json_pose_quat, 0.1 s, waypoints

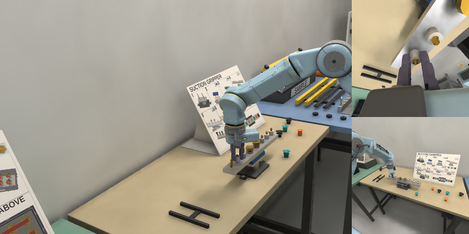R 627 110 105, -1 0 -100, -70 -71 1, 16. Base. Camera 28 1241 715, 56 -76 -34, -81 -58 -5
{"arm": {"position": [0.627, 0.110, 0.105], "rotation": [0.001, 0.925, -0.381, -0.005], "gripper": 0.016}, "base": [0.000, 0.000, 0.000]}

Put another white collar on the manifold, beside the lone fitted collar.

{"arm": {"position": [0.627, 0.110, 0.099], "rotation": [0.000, 0.923, -0.385, -0.001], "gripper": 0.000}}
